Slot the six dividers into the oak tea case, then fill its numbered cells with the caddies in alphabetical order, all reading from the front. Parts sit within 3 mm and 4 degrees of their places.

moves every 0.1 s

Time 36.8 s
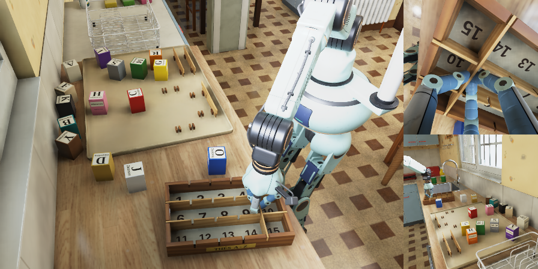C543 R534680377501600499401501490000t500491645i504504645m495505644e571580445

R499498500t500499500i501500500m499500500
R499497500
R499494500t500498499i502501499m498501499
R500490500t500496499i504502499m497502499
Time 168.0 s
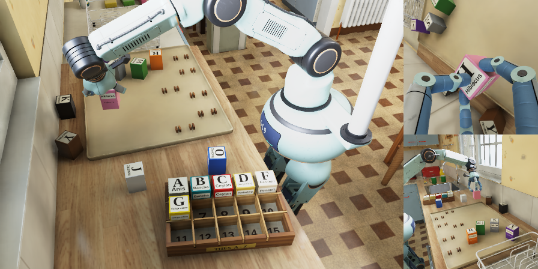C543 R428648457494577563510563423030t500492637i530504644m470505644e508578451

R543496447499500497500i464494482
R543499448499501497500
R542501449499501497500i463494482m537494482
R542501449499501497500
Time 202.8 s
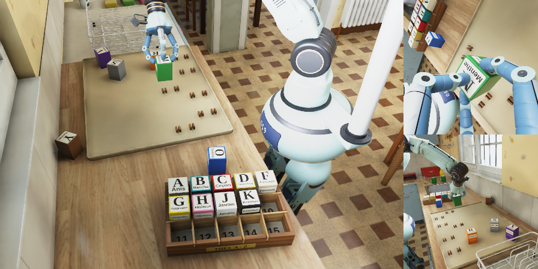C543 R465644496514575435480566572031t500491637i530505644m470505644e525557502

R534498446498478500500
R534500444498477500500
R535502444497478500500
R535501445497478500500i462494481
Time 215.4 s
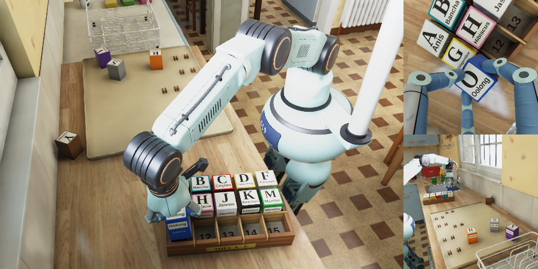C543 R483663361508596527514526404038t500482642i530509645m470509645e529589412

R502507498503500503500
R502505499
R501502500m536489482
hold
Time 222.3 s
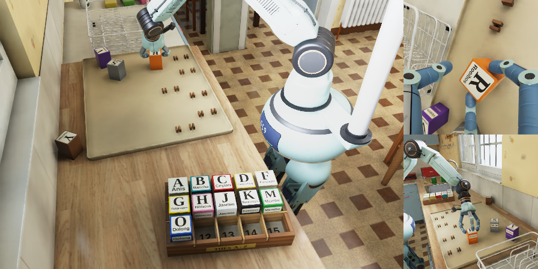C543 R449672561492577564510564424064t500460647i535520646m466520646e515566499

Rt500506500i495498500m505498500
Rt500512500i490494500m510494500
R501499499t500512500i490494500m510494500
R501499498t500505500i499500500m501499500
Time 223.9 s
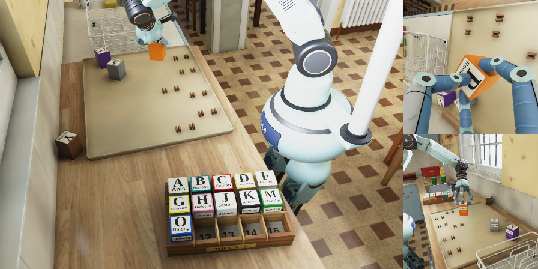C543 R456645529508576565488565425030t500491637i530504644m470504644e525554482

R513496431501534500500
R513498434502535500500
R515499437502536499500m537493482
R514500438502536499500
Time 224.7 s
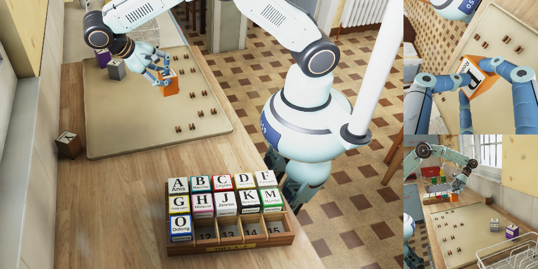C543 R469644473562572530432569476030t500492637i530504644m470504644e511569467

R514500436501537498500
R514500436501537498500
R514501437501537498500
R517501436500538498500
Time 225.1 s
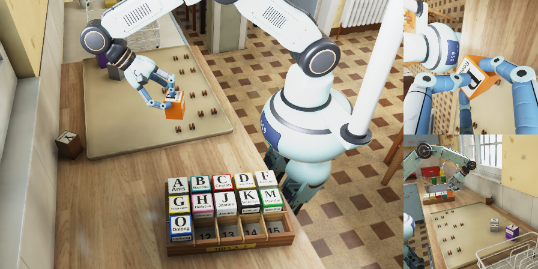C543 R476644441570570491432571520030t500492637i530504644m470504644e511569464

R519500437500538498500
R519498436500537497500m537495482
R518498437499537497500
R517499437499538498500
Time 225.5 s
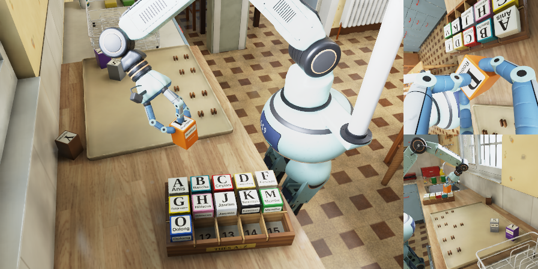C543 R484644412558568456454573551030t500492637i530504644m470505644e519561461

R517499438499538498500i462496482
R519498438499537498500m538495482
R520499438499536498500
R521501437499531499500
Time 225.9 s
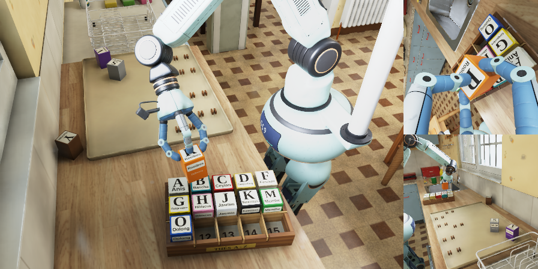C543 R490643388534567434484574566030t500492637i530504644m470505644e533551458

R521504438499525499500
R517511445499516499500
R513518453499509500500i462496481
R506521470499504500500m538495481
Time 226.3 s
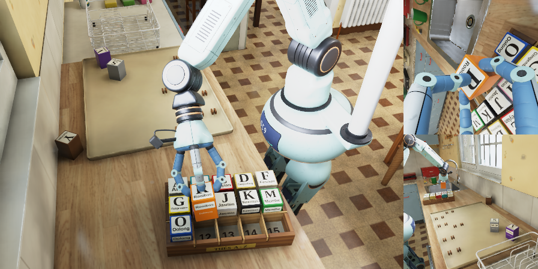C543 R498649362517566426501575567030t500492637i530504644m470505644e539550450

R502520488t500499500
R500512498
R500505500
Rt500501499i465493482m535492482
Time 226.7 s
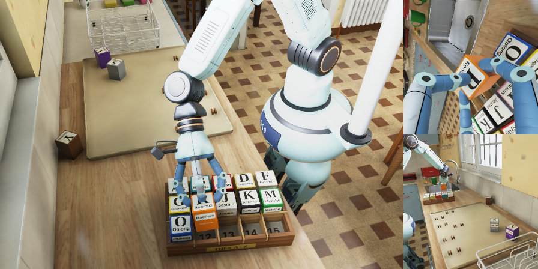C543 R498653361516565426502575566030t500491637i530504644m470505644e537553447

hold
R500501500
R499510502498501500500
R499520504497501500500m536494483
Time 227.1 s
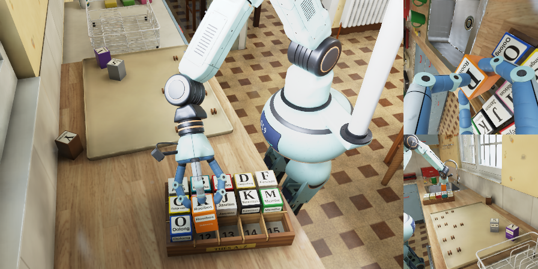C543 R498656361516564425502576565030t500491637i530503644m470504644e536553446

R499521503
R500516502499500500500i465494483
R500510501
R500506502
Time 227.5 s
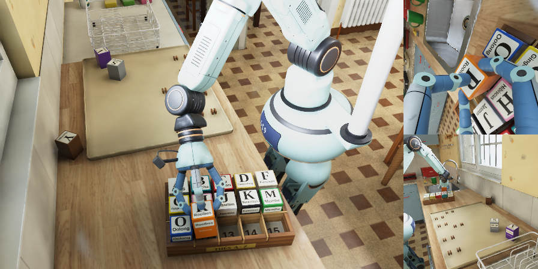C543 R498662362516563424503577564030t500491637i530503644m470504644e532557444

R499503504
R498502506
R498503504
R499504502
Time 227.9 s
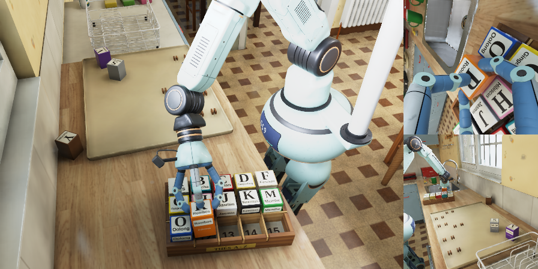C543 R497663364516563424502577564030t500491637i530503644m470504644e531557445

R501505499502500502500
R502505498503500503500
R501503499502500503500
R500502500
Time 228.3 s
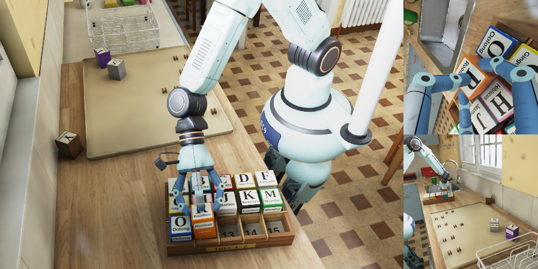C543 R497665363514565425500575566030t500491637i530503644m470504644e532557444

hold
hold
R503502497506500504500
R506505494511500508500
R506506494509500508500
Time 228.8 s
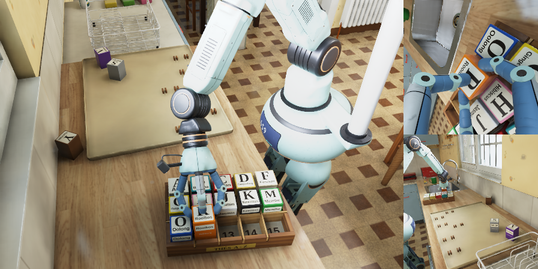C543 R498667362510571431496570571030t500491637i530503644m470504644e535556442

R505507497505500506500
R502506499
R501504499501500501500
hold
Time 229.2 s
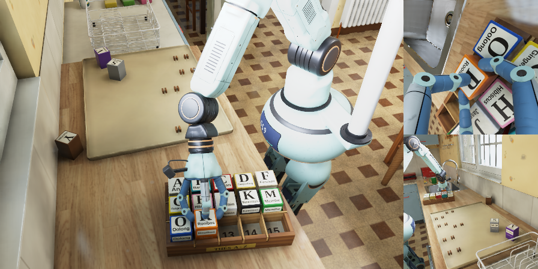C543 R500669361506575434492566575030t500491637i530503644m470504644e536556441

hold
hold
R499498496i482494493m518494493
R499495492t500500499i499500500m501500500
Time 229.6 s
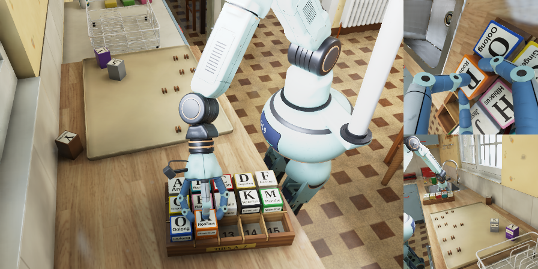C543 R500669360506575434492566575031t500491637i530503644m469503644e536556441

R500494492t500498500i502501500m498501500
R500494493t500496501i503503500m497503500
R500493495t500483505i507508501m493508501
R500492498t500477508i509513502m490511502
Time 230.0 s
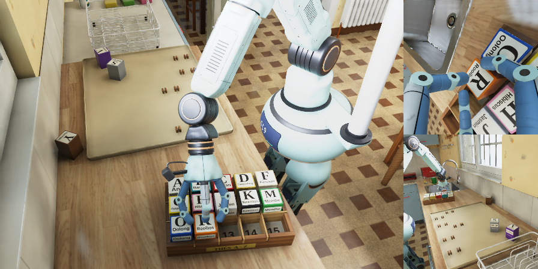C543 R499666357506575434492566575040t500485638i534506644m466506644e537555440

R497491505t500478507i503513502m497512502
R492489514t500485504i499509501m502509501
R484491531501501500500t500491502
R477495545503503500500t500491501i502504500m499505500
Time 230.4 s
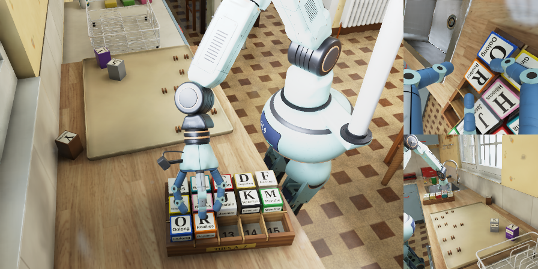C543 R497663361506575434492566575064t500463645i537519646m463518646e538553445

R472498553505504500500t500493501
R471499555506505500500
R469501556507506500500
R468502556507505500500
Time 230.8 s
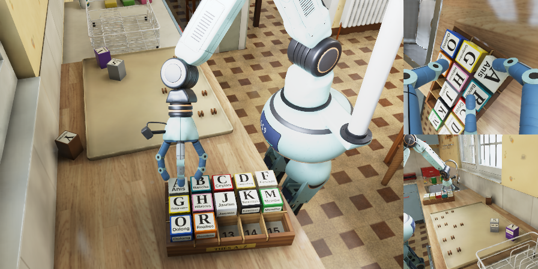C543 R483662387501580440498560580073t500455646i539521646m461522646e536550455

R468501558507505500500
R468499560507506500500
R468499560508506500500
R468501558507505499500i500501500
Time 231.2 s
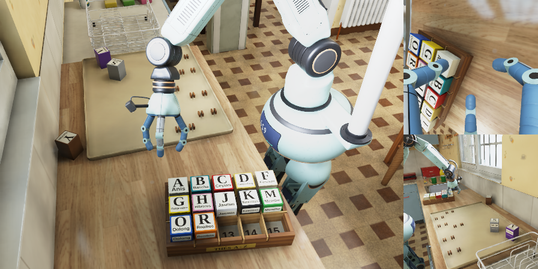C543 R470662413496585448505552585074t500455646i539522646m461522646e533550464

R469503554506504499500
R473504547505503500500
R481506533503502500500
R489508520
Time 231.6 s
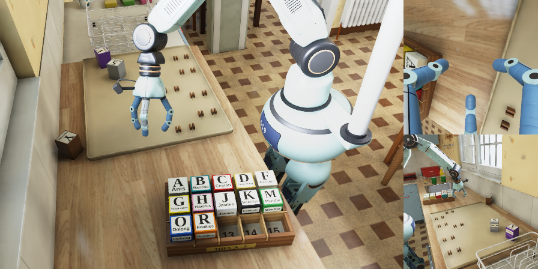C543 R459663433495588453509547588074t500455646i539522646m461522646e528552470

R496507508
R499502502
R500500500
hold
B500499500
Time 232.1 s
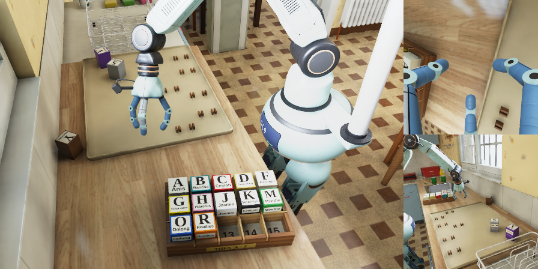C543 R458665435495589454509546588074t500455646i539522646m461522646e526553471

B500495500
B499489500
B499481499
B499474499
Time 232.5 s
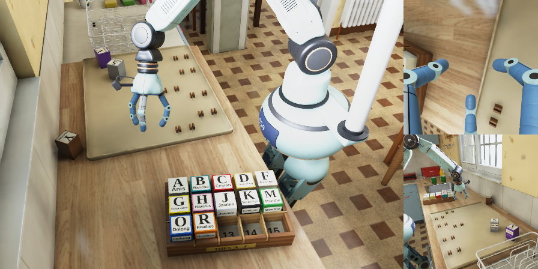C543 R456665440495589454510546588074t500455646i539522646m461522646e525553476

B499470499
B499469499
B499469498
B499472498
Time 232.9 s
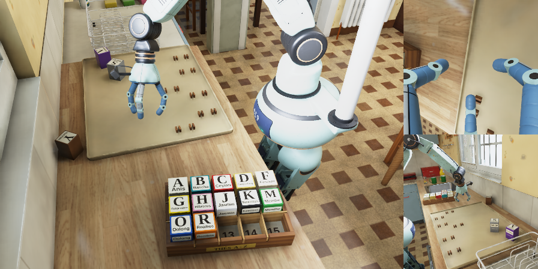C543 R453665454495589454510546588074t500455646i539522646m461522646e522553489

B499476499
B499483500
B500491500
hold
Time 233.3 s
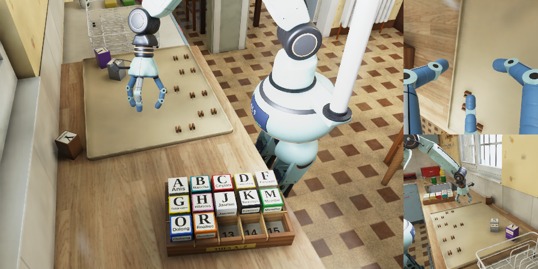C543 R451665461495588454510547588074t500455646i539522646m461522646e520553497

hold
hold
hold
hold
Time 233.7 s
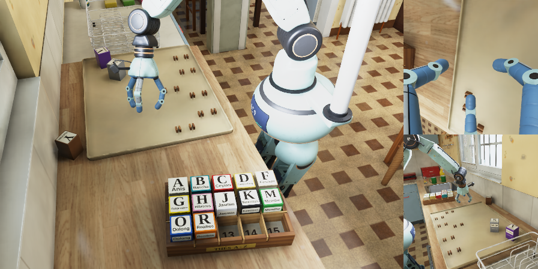C543 R451665460495589454510546588074t500455646i539522646m461522646e520553496

hold
hold
R497496506
R493491515
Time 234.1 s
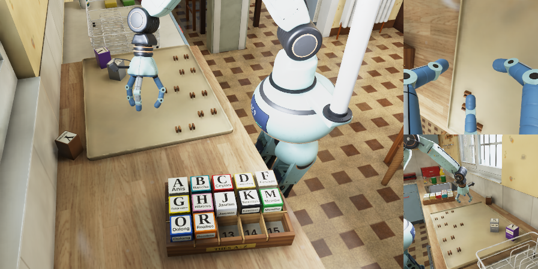C543 R450664462495589454510546588074t500455646i539522646m461522646e520553497

R485492530502501500500
R477496543504503499500
R472499551505505499500
R469501556506505499500
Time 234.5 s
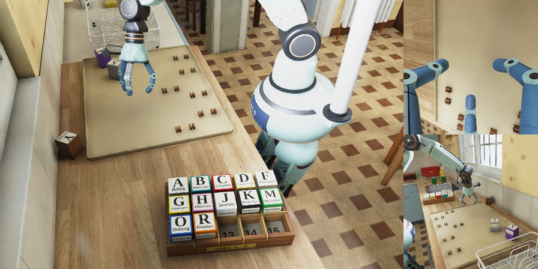C543 R442662478494591458514542590074t500455646i539522646m461522646e517555503

R469501558506505499500
R469500560506505499500
R468499559507506499500
R468500557507506499500
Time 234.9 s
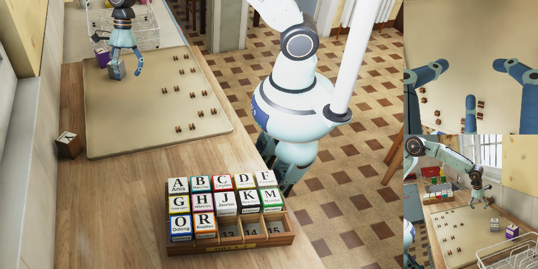C543 R426662507493594468523533592074t500455646i539522646m461522646e509563512

R469502557506505499500
R470503557506505499500
R472504553505504499500
R476506544504503499500
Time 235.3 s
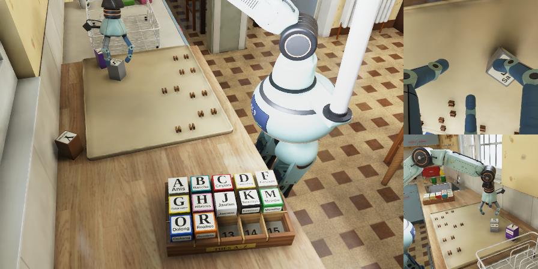C543 R414663531493597475529526592074t500455646i539522646m461522646e500577522

R484510529
R492511516501501501500
R497507507
hold
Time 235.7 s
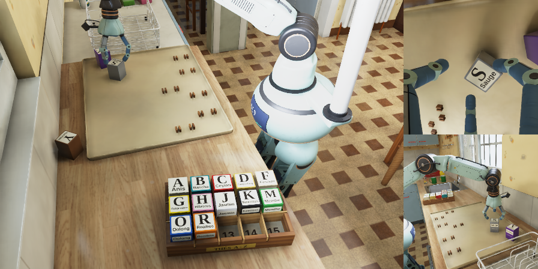C543 R411667538493597477531525592074t500455646i539522646m461522646e496585527

hold
hold
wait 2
R500500499
hold
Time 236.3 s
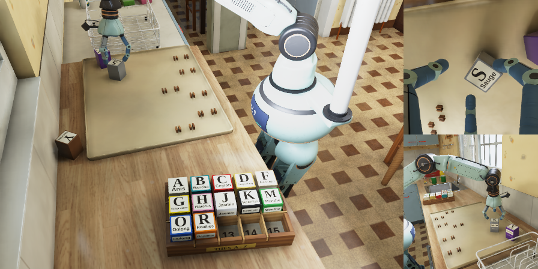C543 R411667537492597477530524592074t500455646i539522646m461522646e496585527

hold
hold
R499508500
R499516500t500504500i496498500m503498500
R499517500t500508499i490495499m510495499
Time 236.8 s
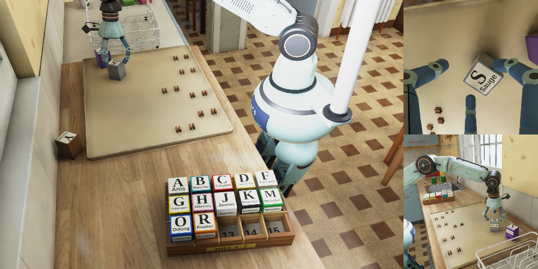C543 R410670537492597477530524592073t500456646i539522646m462522646e495587527

R499512500t500503500i497498500m503498500
R499506500t500510498i488493497m513493497
Rt500498501i503501501m497501501
R500500500i503502501
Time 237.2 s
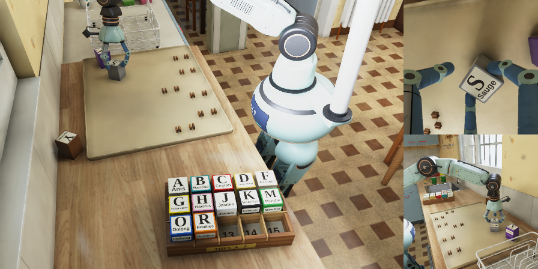C543 R410674537492597477530524592057t500464645i532517645m468517645e494588527

Rt500495501i504504501m495504501
Rt500506500i495498500m505498500
Rt500512500i490494500m511495500
Rt500512500i490494500
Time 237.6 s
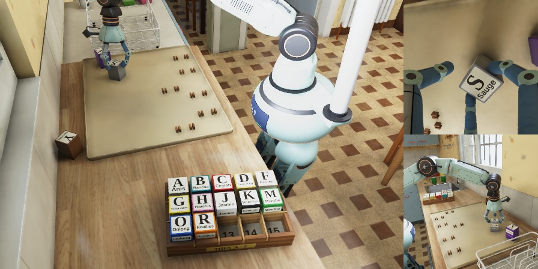C543 R410674537492597477530524592056t500466647i532518647m468518647e494588527

Rt500501499i497499499m503499499
R500500499t500506496i485493494m515493494
Rt500516492i472486486m528485486
Rt500524488i463482479m536481479
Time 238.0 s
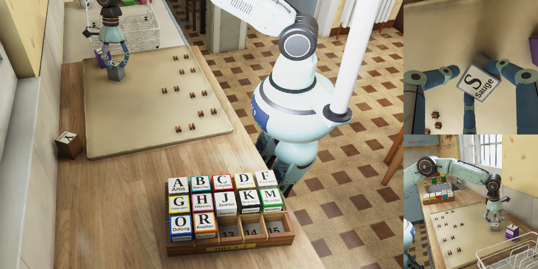C543 R410674537492597477530524592044t500476643i531512645m470512646e494588527

Rt500517492i464485481
Rm536486481
R500500502t500514494
R500500503i465487482
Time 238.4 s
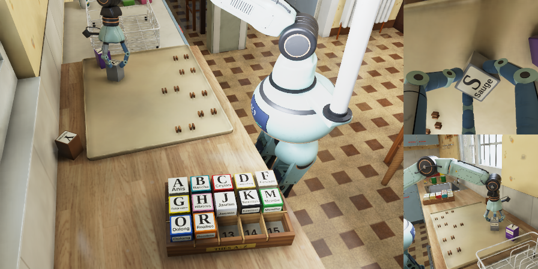C543 R410674537492597477530524592041t500479642i530511645m470511645e494588527

R501500504m536487481
R501497504
R500488501
R501478497
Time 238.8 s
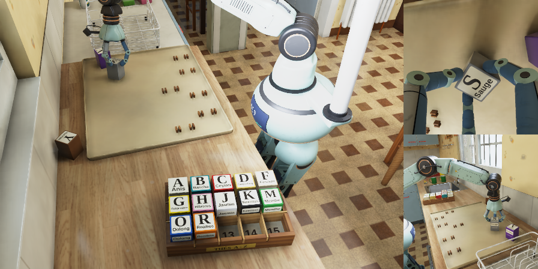C543 R410672538492597477530525592041t500479642i530511645m470511645e495588527

R507465486
R516456475500498500500
R524456464501493500500
R529464455501487499500
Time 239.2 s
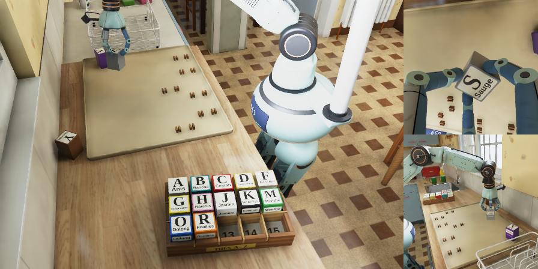C543 R416655529492597477526524593041t500479642i530511645m470511645e502573521

R531475447502479499500
R533484442502471500500
R535491440502465501500i464488481m537488481
R536496440502462501500
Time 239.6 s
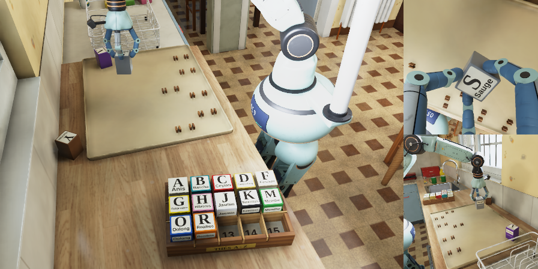C543 R430647505500598479488521597041t500479642i530511645m470511645e513559509

R534498441502461501500
R532498441501461501500
R534498442501460501500
R536499444501460502500
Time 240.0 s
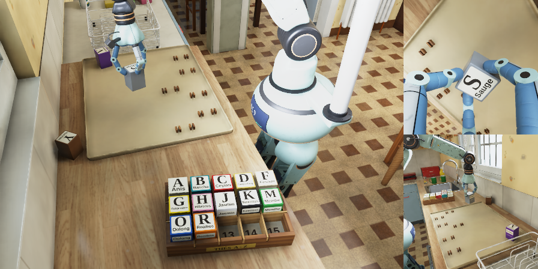C543 R445646480508599485436517575041t500480642i530511645m470512645e521553497

R536499445500460502500
R535499447500461502500
R534500448499461502500
R534502447499461502500
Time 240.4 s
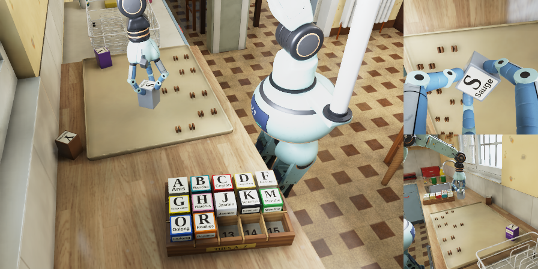C543 R461646457511599492404513525041t500480642i530511645m470512645e529549488

R535504445498461502500
R535504444498461502500t500513494i463489481m537488481
R533500445498461502500
R531497447497462501500
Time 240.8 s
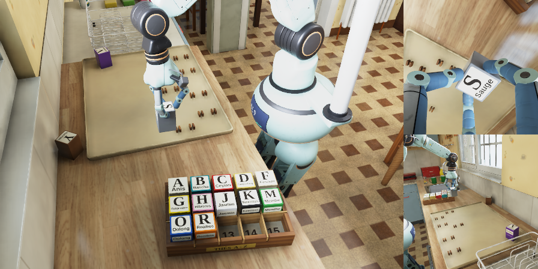C543 R475647433511599497406510468041t500480642i530511645m470512645e534548478

R530497447497461501500
R530499445497461501500m538489480
R530500446496461500500t500512494
R530499446496461499500
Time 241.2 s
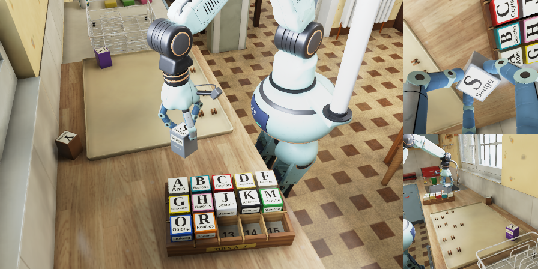C543 R489647410511599500440506420040t500480642i530511645m470512645e537551468

R530500444497461499500i462489481
R529502442497462500500
R529501439497467499500
R529499439497473499500
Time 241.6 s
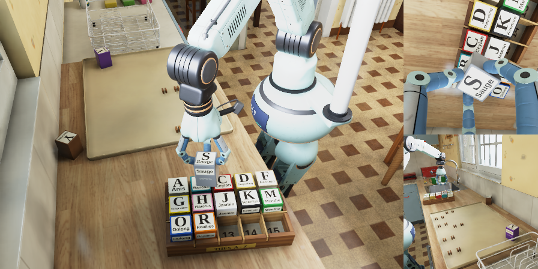C543 R500647388511599502486504401040t500480642i530511645m470512645e539558453

R528504445497481499500
R526511454498489499500t500511495i462489480
R517515471
R507515486
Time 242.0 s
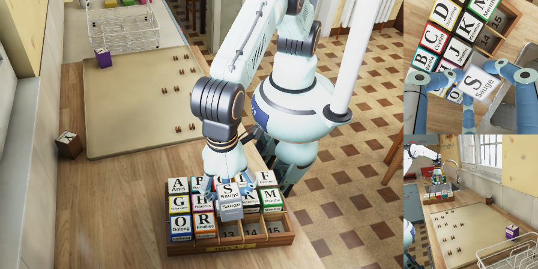C543 R512650365512599503512502401040t500480642i530511645m470512645e541569440

R501509496
Rm539489480
R500500500
Rt500510495i461490480m539489479
hold
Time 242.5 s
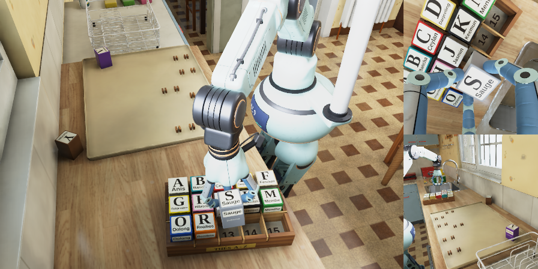C543 R513653363512599502511501401040t500480642i530511645m470512645e541570439

R499503501499501500500
R499507502499502501500
R499512502499501501500
R499517501
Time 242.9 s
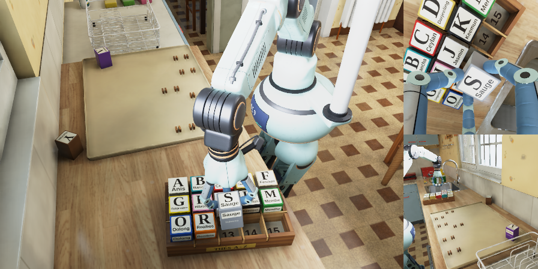C543 R512656364511599501509500400040t500480642i530511645m470512645e541570439

R499518501
R500515501
R500509501t500509496i461490479
R499505501
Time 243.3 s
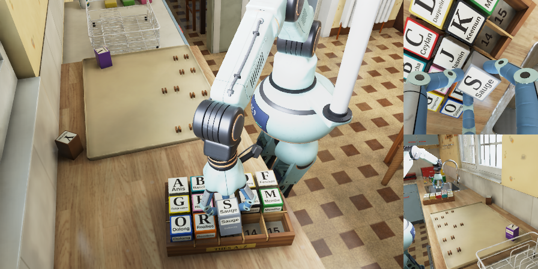C543 R512662364511599501510500400040t500480642i530511645m470512645e540571438

R498502503m540489479
R497501505
R498502504
R499504500
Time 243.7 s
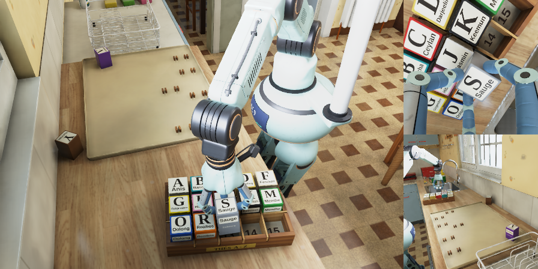C543 R511663366511599501509500400040t500480642i530511645m470512645e540571439

R502506498502500502500i461490480m539490479
R504506497503500503500m540490479
R503504498502500503500
R501501499
